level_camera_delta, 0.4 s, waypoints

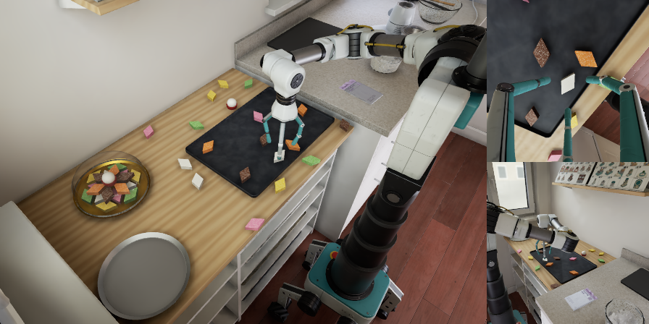R 133 851 841, 0 100 0, 78 -1 -63, 85, tips 0 -48 200, 43 25 200, -43 25 200. Base. Camera 915, 0 74 67, 100 0 0

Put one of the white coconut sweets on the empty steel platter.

R500524501500500500474t500512500i488493500m512493500
